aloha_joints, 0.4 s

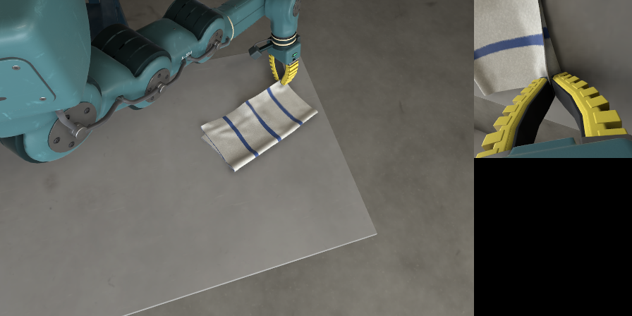R joints -39 56 1 14 -18 -76 22, 490 236 17, 12 -28 -95, -35 88 -31, 0. Torso joints 258. Camera 121 -228 817, 19 31 -93, 95 -30 10
[-0.682, 0.970, 0.019, 0.246, -0.308, -1.332, 0.388, 0.00, 0.258]

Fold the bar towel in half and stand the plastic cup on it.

[-0.654, 0.859, 0.130, 0.338, -0.236, -1.392, 0.322, 0.46, 0.257]
